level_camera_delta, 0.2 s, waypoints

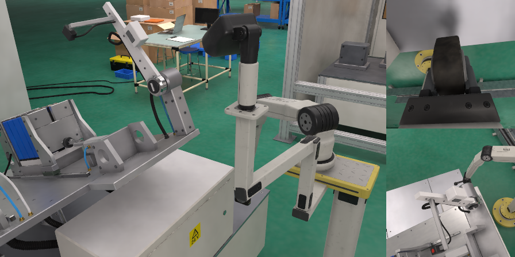R 210 1019 1368, 0 100 0, 57 0 82, 32. Camera 1122, -1 43 90, 100 3 0

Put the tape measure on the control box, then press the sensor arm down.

R500482500500500500468
